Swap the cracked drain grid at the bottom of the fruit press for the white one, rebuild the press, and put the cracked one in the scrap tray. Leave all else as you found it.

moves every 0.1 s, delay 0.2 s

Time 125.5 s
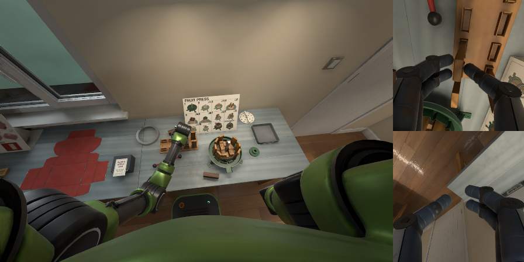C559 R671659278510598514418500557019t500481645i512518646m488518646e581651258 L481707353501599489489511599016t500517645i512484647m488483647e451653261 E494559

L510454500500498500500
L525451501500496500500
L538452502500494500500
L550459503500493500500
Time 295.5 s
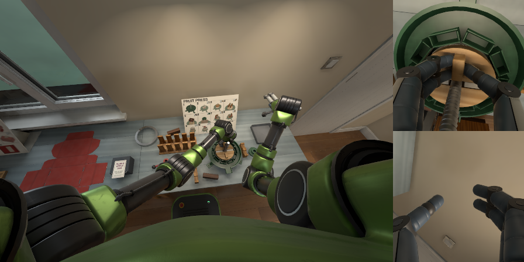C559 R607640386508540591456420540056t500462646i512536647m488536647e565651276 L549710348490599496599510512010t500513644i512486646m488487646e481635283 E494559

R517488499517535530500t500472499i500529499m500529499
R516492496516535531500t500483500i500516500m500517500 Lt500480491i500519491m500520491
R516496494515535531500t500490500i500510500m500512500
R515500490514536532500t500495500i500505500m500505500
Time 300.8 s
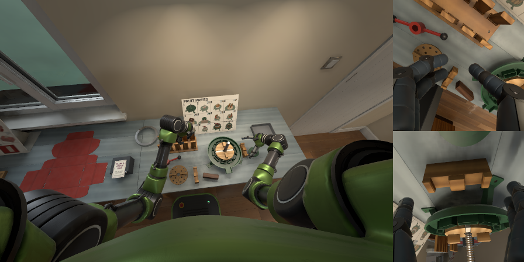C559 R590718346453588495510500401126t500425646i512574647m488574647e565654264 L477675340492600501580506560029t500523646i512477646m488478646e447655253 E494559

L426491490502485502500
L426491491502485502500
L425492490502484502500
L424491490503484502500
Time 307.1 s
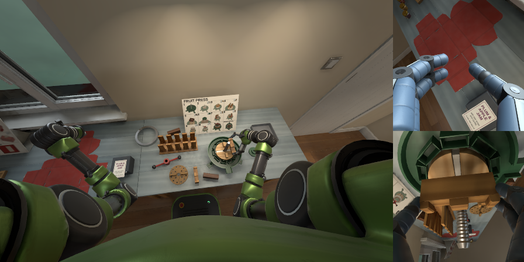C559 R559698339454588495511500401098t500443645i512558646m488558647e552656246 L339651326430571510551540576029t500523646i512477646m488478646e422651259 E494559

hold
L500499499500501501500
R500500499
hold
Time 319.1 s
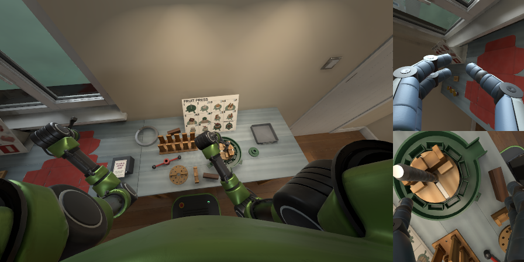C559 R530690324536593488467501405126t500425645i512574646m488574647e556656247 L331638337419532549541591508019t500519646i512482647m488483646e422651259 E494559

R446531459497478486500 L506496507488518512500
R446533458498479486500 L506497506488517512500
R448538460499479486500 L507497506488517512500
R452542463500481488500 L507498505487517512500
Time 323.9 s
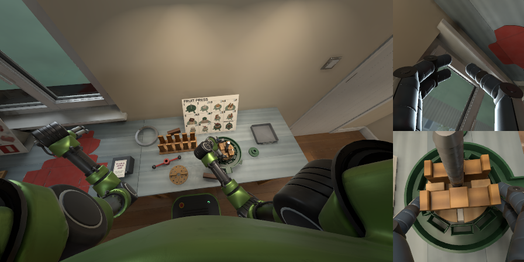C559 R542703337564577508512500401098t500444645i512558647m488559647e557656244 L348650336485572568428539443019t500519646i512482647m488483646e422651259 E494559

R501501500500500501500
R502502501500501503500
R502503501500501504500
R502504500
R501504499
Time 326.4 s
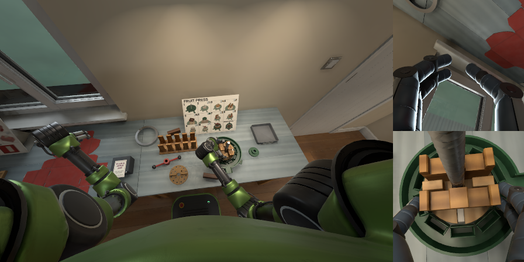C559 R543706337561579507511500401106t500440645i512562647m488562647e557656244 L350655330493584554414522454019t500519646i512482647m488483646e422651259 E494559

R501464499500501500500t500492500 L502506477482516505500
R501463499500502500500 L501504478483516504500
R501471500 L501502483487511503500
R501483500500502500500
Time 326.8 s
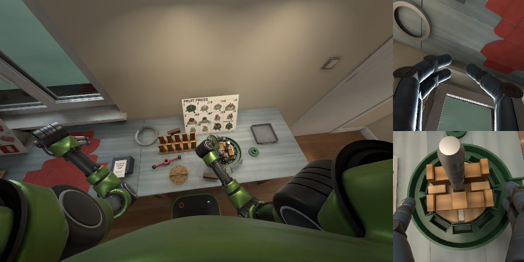C559 R543697337561579506510500401125t500429645i512570647m488570647e557656244 L350657323496593538406510467019t500519646i512482647m488483646e422651259 E494559

hold
L501500498499501500500
hold
L501499499
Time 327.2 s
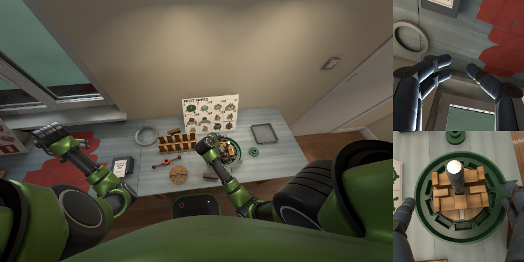C559 R543693337561579505509500400125t500429645i512570647m488570647e557656244 L350658320497595531404506471019t500519646i512482647m488483646e422651259 E494559

R499499499500500501500t500505500i500496500m500496500 L501499498499501500500
R488498503499500504500t500513500i500488500m500488500 L502500492495505501500
R474496507499500509500i500488500 L502502486490509502500
R458494512498500514500t500512500i500489500m500489500 L501502483488511503500
R445492516497500519500t500512500i500489500m500489500 L500502485488510503500
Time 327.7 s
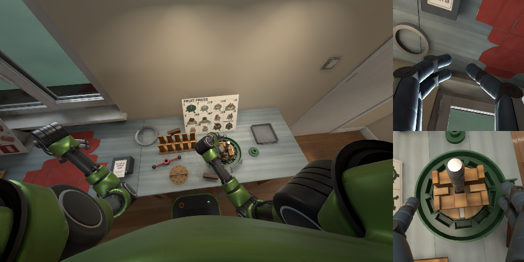C559 R540693338559581505508500400105t500439645i512560647m488560647e556656246 L350658319497596528403505475019t500519646i512482647m488483646e422651259 E494559

R437491519496500521500t500512500i500488500m500489500 L499500490492507502500
R433490521496500523500t500512500i500489500m500489500 L500500494
R433491521496500523500t500512500i500489500m500489500
R433491520496500523500t500512500i500488500m500489500 L501499498
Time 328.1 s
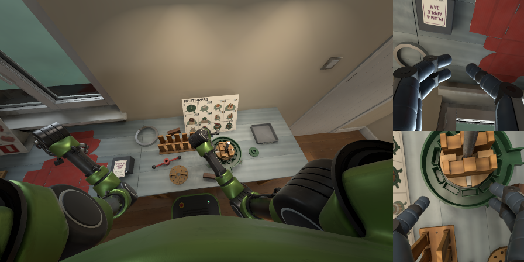C559 R521691344541591502509498400079t500452645i512548647m488548647e549656256 L350659315497598518401500483019t500519646i512482647m488483646e422651259 E494559

R433491519496500523500t500512500i500488500m500489500
R432490519496500523500t500512500i500488500m500488500
R432490520496500523500t500512500i500488500m500488500
R432490521496500524500t500512500i500488500m500488500
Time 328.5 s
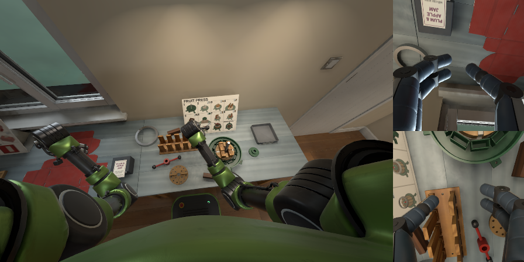C559 R500688350518598498509496401052t500466646i512535647m488536647e541653266 L350659315497598517401500484019t500519646i512482647m488483646e422651259 E494559

R433492521496499524500t500511500i500487500m500487500
R434495520496499524500t500505500i500494500m500492500
R435500520496499523500t500504500i500494500m500494500
R435507519496499523500t500503499i500497499m500497499
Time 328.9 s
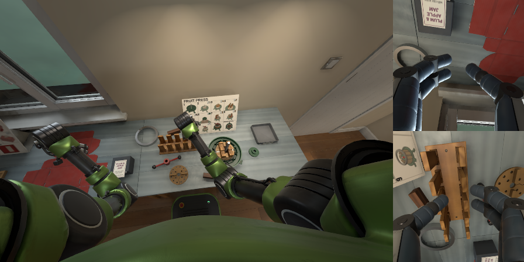C559 R478686357494600493511494401026t500479646i512521647m488522647e534650276 L350659315497598517401500484019t500519646i512482647m488483646e422651259 E494559

R439519518496499521500t500509497i500493498m500493498
R445532517496500520500t500503499i500497499m500497499
R461544512497500515500t500506498i500495498m500494498
R477551508499500510500t500496502i500502501m500501501
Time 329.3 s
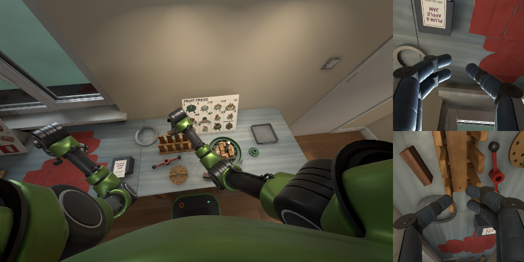C559 R457690363472595488514492401015t500485644i512516646m488517646e528645284 L350659315497598517401500484019t500519646i512482647m488483646e422651259 E494559

R490549503i500502501
R498542500
R501528498
hold
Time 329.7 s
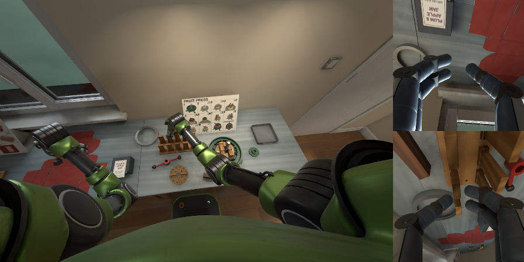C559 R451705365464592487515491401019t500482645i512517646m488517647e526643286 L350659314497598517401500484019t500519646i512482647m488483646e423651258 E494559

hold
R501502499
hold
hold
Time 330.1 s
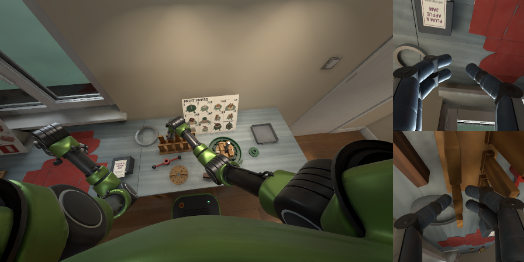C559 R451709365464592487515492401019t500481646i512518646m488517647e526643286 L350659314497598517401500484019t500519646i512482647m488483646e422651258 E494559

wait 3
R501498500 L502498499
hold
hold
L502499499
hold
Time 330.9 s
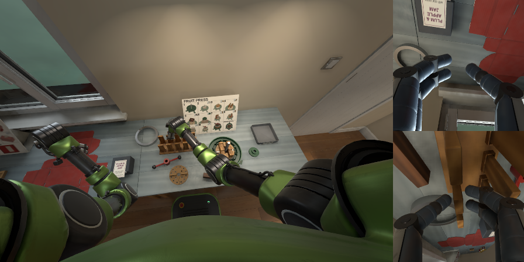C559 R451709365464592487515492401019t500481646i512518646m488517647e525643286 L350659314497598517401500484019t500519646i512482647m488483646e422651258 E494559

hold
R500500499t500505500i500496500m500495500
hold
Rt500506500i500495500m500495500
R500500499t500506500i500495500m500495500
Rt500501500i500495500m500497500
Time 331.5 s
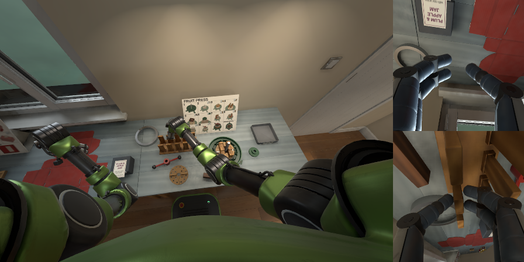C559 R451709365464592487515492401011t500486646i512514646m488514647e525643287 L350659315497598517401500484019t500519646i512482647m488483646e423651258 E494559

Rt500502499i500499500m500498499
R501498499t500509495i500494497m500493496
R501494499t500518491i500489494m500487494
R500483500t500522489i500484493m500483493
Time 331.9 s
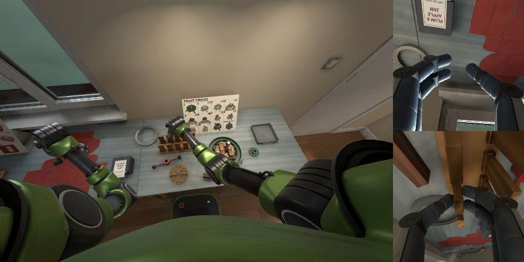C559 R450709365464592487515492401009t500487646i512513647m488512647e525643287 L350659315497598517401500484019t500519646i512482647m488483646e423651259 E494559

R500471500t500520490
R500457499
R501445498
R504437494499502500500
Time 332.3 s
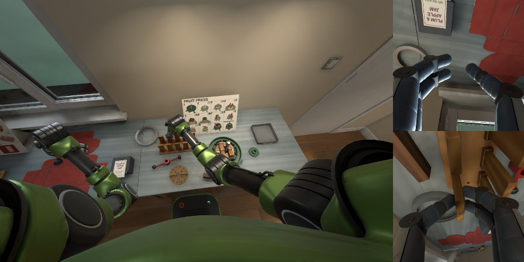C559 R450702365464592488514492401006t500489645i512512646m488512646e526643286 L350659314497598517401500484019t500519646i512482647m488483646e423651258 E494559

R508435488499505500500
R516444474499511500500
R523458460500517500500
R529473449500522500500
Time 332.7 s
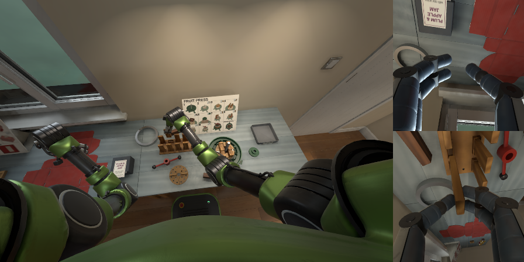C559 R452683363463592489510492401006t500489645i512512646m488512647e527645284 L350659314497598517401500484019t500519646i512482647m488483646e423651258 E494559

R533485445500525500500
R536494445499526500500
R537499447499527500500
R539501451499527500500
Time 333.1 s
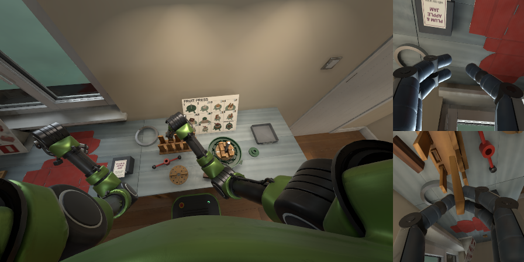C559 R461677347461592499486492401006t500489645i512512646m488512647e535652270 L350659315497598518401500484019t500519646i512482647m488483646e422651259 E494559

R540501456500526500500
R543500462500526500500
R545500468500526500500
R546501474499527500500
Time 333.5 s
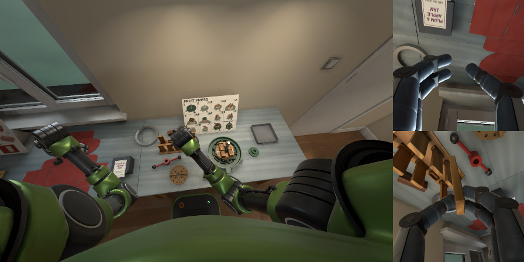C559 R472677334462592509459492409006t500489644i512512646m488512647e545655257 L350659315497598517401500484019t500519646i512482647m488483646e422651259 E494559

R548502479499527499500
R550502484500527499500
R552502489500526499500
R553502495500526499500
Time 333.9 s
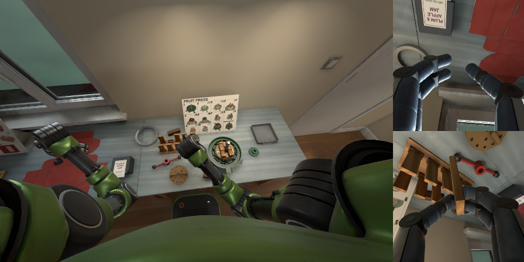C559 R486677327466592519435492425006t500489644i512512646m488512647e554656249 L350659315497598517401500484019t500519646i512482647m488483646e422651259 E494559

R554501501500526500500
R556501507500526500500t500518491i500484492m500483492
R558502512500526500500
R560503516500526499500
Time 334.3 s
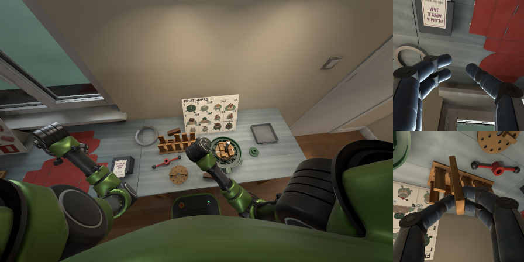C559 R503678327473592528416492446006t500489644i512512646m488512647e560655243 L350659315497598518401500484019t500519646i512482647m488483646e422651259 E494559

R560506518500526499500
R558513518500525499500
R552520516500523499500
R538527511500517499500
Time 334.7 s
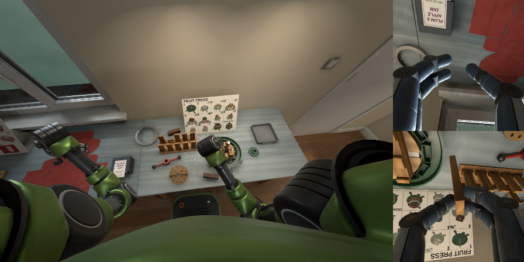C559 R521679332481592534405491471006t500489645i512512646m488512646e560655240 L350659315497598518401500484019t500519646i512482647m488483646e422651259 E494559

R522529505
R510523501
hold
hold
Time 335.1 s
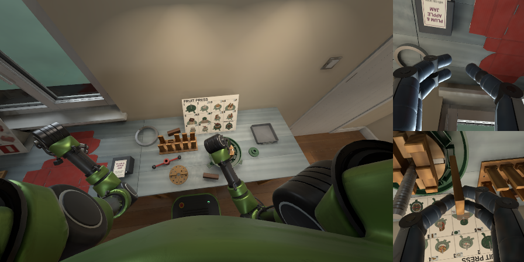C559 R531688335487592536401492485006t500489645i512512646m488512646e560655238 L350659315497598517401500484019t500519646i512482647m488483646e422651259 E494559

hold
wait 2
R501501499500500501500
R501502498501499502500
R501504498
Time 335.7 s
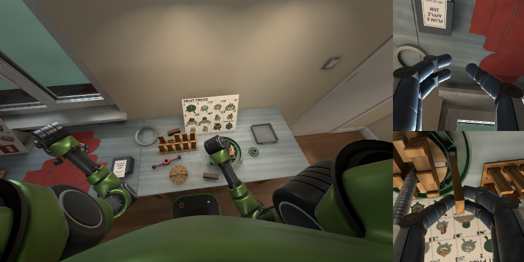C559 R531689335487592536401492485006t500489645i512512646m488512646e560655237 L350659315497598517401500484019t500519646i512482647m488483646e422651259 E494559

R501505498
R501507499
R501507499500500501500
R501508499
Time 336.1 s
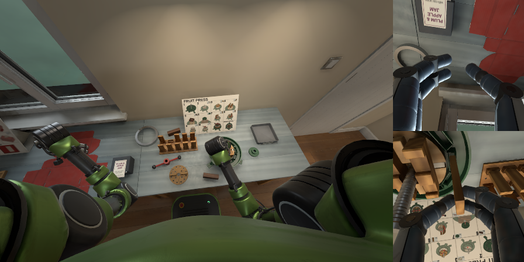C559 R531690335486592537402491484006t500489645i512512646m488512646e560655236 L350659315497598517401500484019t500519646i512482647m488483646e422651259 E494559

R501507499
R501508499
R501507499
R502507499
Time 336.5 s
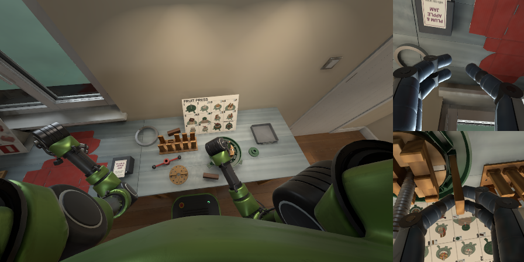C559 R531693335485592537402490484006t500489645i512512646m488512646e561655235 L350659315497598517401500484019t500519646i512482647m488483646e422651259 E494559

R502506499
R501507499
R501507499
R500506499
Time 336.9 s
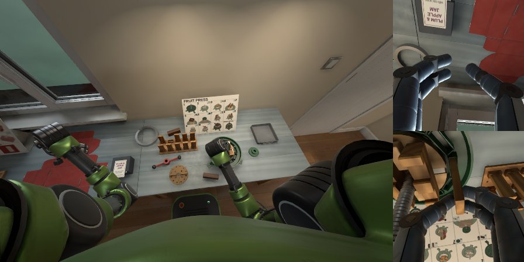C559 R531695335485592537402490484006t500489645i512512646m488512646e561654235 L350659315497598517401500484019t500519646i512482647m488483646e422651259 E494559

hold
hold
R501500499
hold
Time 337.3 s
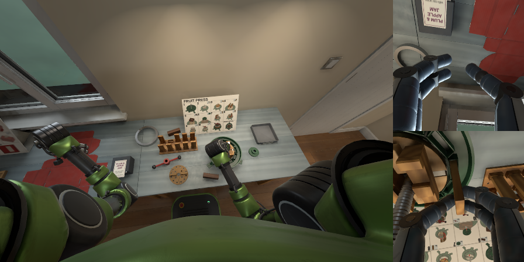C559 R531697335485592537402490484006t500489645i512512646m488512646e561654235 L350659315497598517401500484019t500519646i512482647m488483646e422651259 E494559

Rt500518492m500483492
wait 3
R501501499
hold
hold
R500500499t500513494i500488495m500487494
Rt500505498i500496498m500495498
Rt500499500i500501500m500501500
Rt500498500i500502500m500502500
R501498499t500497500i500503500m500503500
R501495499t500497500i500503500m500503500
R501485499t500497500i500503500m500503500
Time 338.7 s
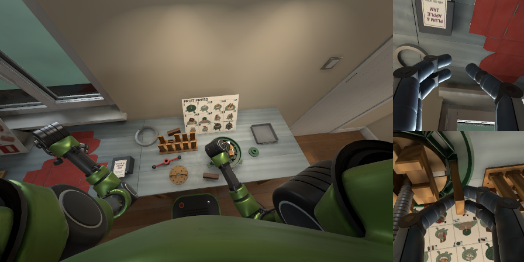C559 R531697335485592537402490484011t500486645i512514646m488514647e561654235 L350659315497598517401500484019t500519646i512482647m488483646e422651259 E494559

R500475499t500497500
R496471500500497500500m500502500
R490473501500494500500t500498500
R480480503499488499500
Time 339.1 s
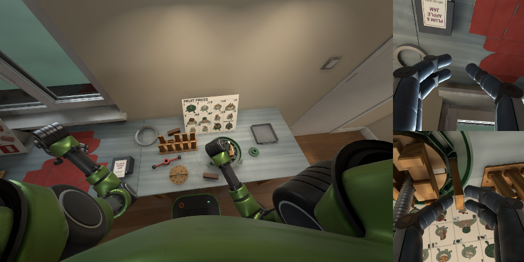C559 R531693335485592537402490484017t500483645i512517646m488517647e561655236 L350659315497598517401500484019t500519646i512482647m488483646e422651259 E494559

R470486504499483499500
R463491505498478499500
R459494506498476500500
R458496506498475499500i500501501
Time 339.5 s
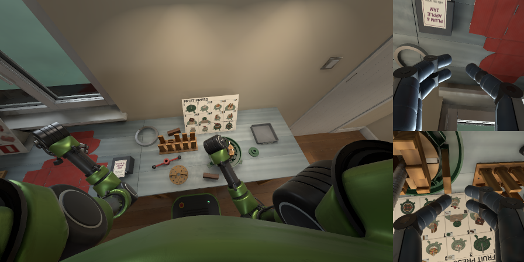C559 R524686336481592534404491472019t500481645i512517646m488518647e559655240 L350659315497598517401500484019t500519646i512482647m488483646e422651259 E494559

R457497507498475499500
R456498507499474499500
R456498507499474499500
R456498507499474499500
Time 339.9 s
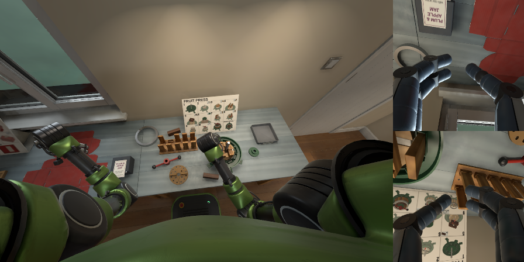C559 R511685338475593526415491448020t500481645i512518647m488518647e556656246 L350659315497598517401500484019t500519646i512482647m488483646e422651259 E494559

R457498506499475499500
R456498506499475499500
R457498506499475499500
R457498507499475499500
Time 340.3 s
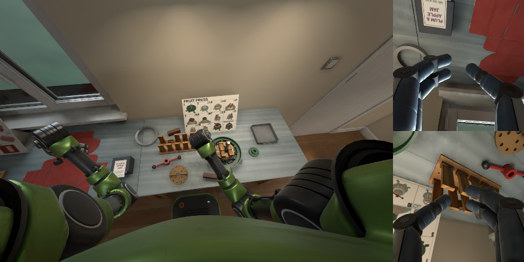C559 R497685340470594516432492427020t500481645i512518647m488518647e551656253 L350659315497598517401500484019t500519646i512482647m488483646e422651259 E494559

R458497507499475499500
R457497507499474499500
R457497507499474499500
R456500507500475498500
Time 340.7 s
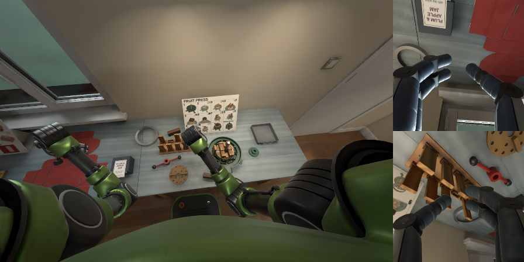C559 R483685342469595507454491412020t500481645i512518647m488518647e545655260 L350659315497598517401500484019t500519646i512482647m488483646e422651259 E494559

R455502507500475498500
R455507507500475498500
R456512507500475499500
R458522507500475499500
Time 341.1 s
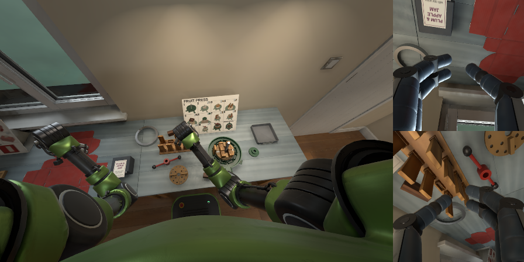C559 R469685344471596497480491402020t500481645i512518647m488518647e537652268 L350659315497598517401500484019t500519646i512482647m488483646e422651259 E494559

R462533506501477499500
R471545504501482499500
R482552503501488500500
R491549501
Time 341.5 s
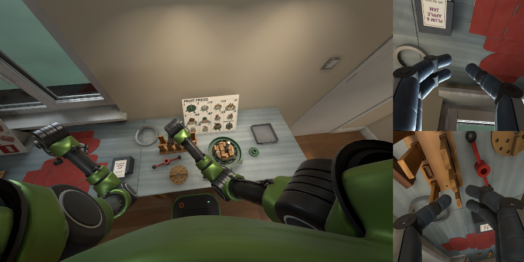C559 R456692347475596490506491401020t500481645i512518647m488518647e530649274 L350659315497598517401500484019t500519646i512482647m488483646e423651259 E494559

R498540499
R501526498
hold
hold
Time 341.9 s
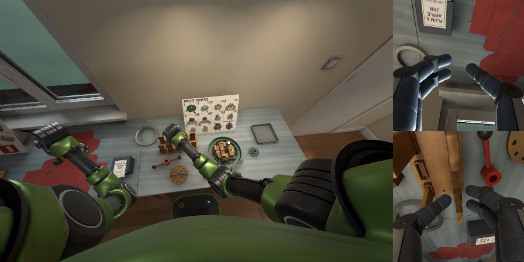C559 R452707347476596488514491401020t500481645i512518647m488518647e529649275 L351659315497598517401500484019t500519646i512482647m488483646e423651258 E494559

R501501499
hold
hold
R501500499t500503501i500495500m500496500
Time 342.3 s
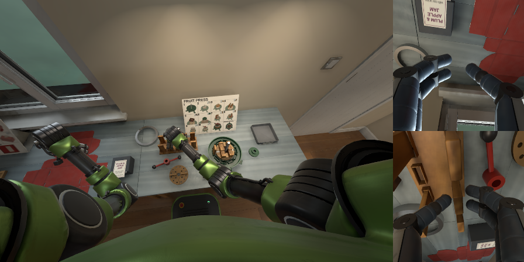C559 R452709347475596489514492401020t500481645i512518647m488518647e529649274 L350659315497598517401500484019t500519646i512482647m488483646e423651259 E494559

Rt500504501i500494500m500495500
Rt500504500i500494499m500495500
R501498500t500506500i500494500m500495500
Rt500506500i500494500m500495500
Rt500501500i500499500m500495500
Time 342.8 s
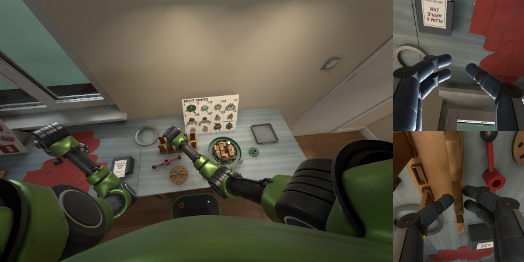C559 R452709347475596489514492401012t500485646i512513647m488513647e529649274 L350659315497598517401500484019t500519646i512482647m488483646e423651259 E494559

R501497500t500507496i500494497m500494497
R501494499t500515492i500488494m500488494
R501484499t500522488i500483492m500485492
R501472499
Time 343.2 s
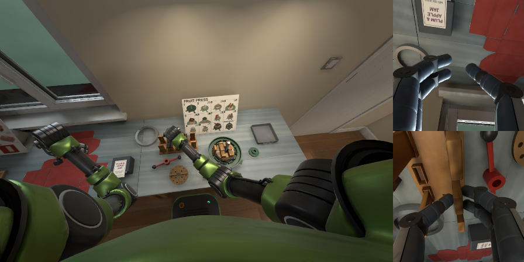C559 R452709348475596489514492401008t500486646i512511647m488511647e529649275 L350659315497598517401500484019t500519646i512482647m488483646e423651259 E494559

R502456499500501500500t500520490m500485493
R503444499
R506435501499502500500
R510430504499503500500
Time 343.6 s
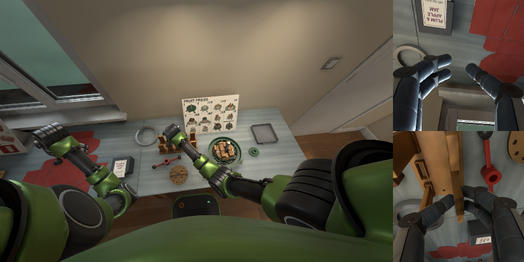C559 R453700348475596489513492401006t500488644i512511647m488511646e529649274 L350659315497598517401500484019t500519646i512482647m488483646e423651259 E494559

R517428507500505500500
R524429510500508500500
R533434514500511500500
R541442518499515500500
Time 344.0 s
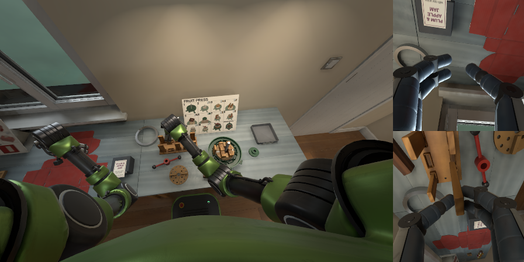C559 R456679349475596490509492401006t500488644i512511647m488511646e528648277 L350659315497598517401500484019t500519646i512482647m488483646e423651259 E494559

R550454524499518500500
R557466528500521500500
R563480531500522500500
R566491531500524499500
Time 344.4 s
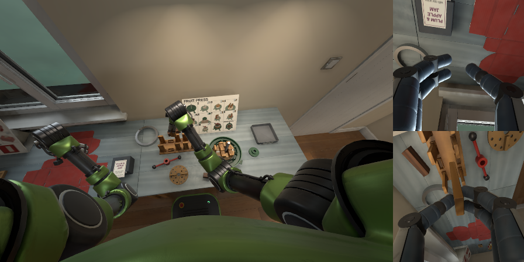C559 R468662355473596493494491401006t500488644i512511647m488511646e530647281 L350659315497598518401500484019t500519646i512482647m488483646e423651259 E494559

R568499527500525499500
R569504523500525499500
R569506518500525500500
R569507513500526500500
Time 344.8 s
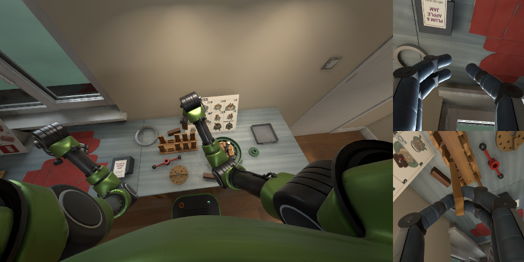C559 R488659365472596500469491405006t500488644i512511647m488511646e535648283 L350659314497598517401500484019t500519646i512482647m488483646e422651258 E494559

R569507507500526500500
R569506501500526499500
R569506492500526499500
R569505485500526499500t500518491i500483492m500484493
